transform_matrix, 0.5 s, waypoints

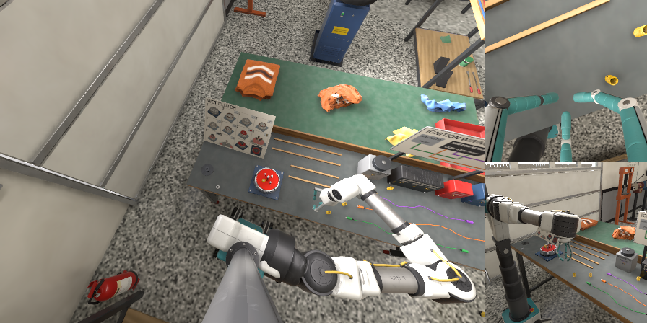R 344 -282 97, 0 0 -100, -68 -73 0, 27, tips 0 -20 199, 17 10 199, -17 10 199. Base. Camera 28 13 1115, 34 16 -93, 41 -91 -1
matrix: 0.729 -0.684 0.000 0.344 -0.684 -0.729 0.005 -0.282 -0.003 -0.003 -1.000 0.097; gripper: 0.027; thumb: 0.000 -0.020 0.199; index: 0.017 0.010 0.199; middle: -0.017 0.010 0.199
base: 0.000 0.000 0.000

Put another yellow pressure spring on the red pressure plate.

matrix: 0.795 -0.606 0.000 0.343 -0.606 -0.795 0.002 -0.384 -0.001 -0.001 -1.000 0.068; index: 0.017 0.009 0.199
